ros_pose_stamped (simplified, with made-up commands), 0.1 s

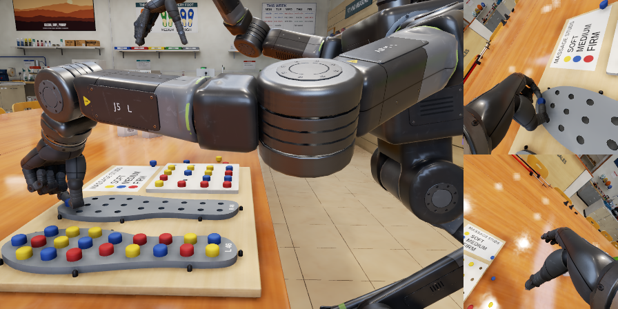R 582 -118 323, 0 0 -100, 100 0 0, 96, tips 15 -12 123, 21 106 124, 4 106 125, -13 107 122, -28 104 102. L 650 261 17, 0 0 -100, -78 63 0, 5, tips 17 -31 107, 19 -57 108, 7 -45 62, -10 -43 56, -22 -42 51. Camera 346 770 230, 6 -97 -22, -100 -6 1
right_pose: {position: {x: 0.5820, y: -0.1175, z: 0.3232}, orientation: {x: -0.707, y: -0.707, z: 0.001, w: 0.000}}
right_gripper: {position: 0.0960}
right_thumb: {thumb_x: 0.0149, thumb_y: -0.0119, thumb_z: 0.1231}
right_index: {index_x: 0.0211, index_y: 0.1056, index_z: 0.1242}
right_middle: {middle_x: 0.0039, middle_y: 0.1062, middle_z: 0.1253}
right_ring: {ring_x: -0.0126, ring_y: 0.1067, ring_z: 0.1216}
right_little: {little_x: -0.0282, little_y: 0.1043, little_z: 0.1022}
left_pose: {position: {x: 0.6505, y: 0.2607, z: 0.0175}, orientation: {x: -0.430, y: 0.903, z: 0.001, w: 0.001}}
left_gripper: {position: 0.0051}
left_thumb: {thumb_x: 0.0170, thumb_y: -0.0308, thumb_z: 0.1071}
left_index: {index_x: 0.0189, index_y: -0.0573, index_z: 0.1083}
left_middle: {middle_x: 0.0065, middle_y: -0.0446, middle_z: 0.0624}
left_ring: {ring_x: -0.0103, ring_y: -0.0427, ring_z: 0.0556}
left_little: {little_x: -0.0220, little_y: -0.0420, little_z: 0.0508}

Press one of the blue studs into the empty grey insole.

right_pose: {position: {x: 0.5825, y: -0.1176, z: 0.3228}, orientation: {x: -0.707, y: -0.707, z: 0.001, w: 0.000}}
left_pose: {position: {x: 0.6504, y: 0.2602, z: 0.0155}, orientation: {x: -0.430, y: 0.903, z: 0.003, w: 0.000}}
left_gripper: {position: 0.0000}
left_thumb: {thumb_x: 0.0167, thumb_y: -0.0331, thumb_z: 0.1055}
left_index: {index_x: 0.0202, index_y: -0.0489, index_z: 0.1036}
left_middle: {middle_x: 0.0065, middle_y: -0.0446, middle_z: 0.0623}
left_ring: {ring_x: -0.0107, ring_y: -0.0422, ring_z: 0.0560}
left_little: {little_x: -0.0216, little_y: -0.0420, little_z: 0.0509}
